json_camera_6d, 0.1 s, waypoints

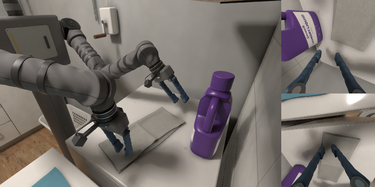R -57 187 471, 21 81 55, -85 -14 51, 24. L 176 23 629, 61 76 23, -44 9 89, 50. Camera 1303, -3 -86 -51
{"right": {"position": [-0.057, 0.187, 0.471], "rotation": [-0.489, 0.574, -0.656, -0.847, -0.135, 0.513], "gripper": 0.024}, "left": {"position": [0.176, 0.023, 0.629], "rotation": [-0.659, 0.645, -0.387, -0.441, 0.085, 0.894], "gripper": 0.050}}

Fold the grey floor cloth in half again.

{"right": {"position": [-0.066, 0.178, 0.470], "rotation": [-0.269, 0.509, -0.818, -0.945, 0.025, 0.326], "gripper": 0.029}, "left": {"position": [0.195, -0.020, 0.638], "rotation": [-0.667, 0.590, -0.455, -0.402, 0.228, 0.887], "gripper": 0.050}}
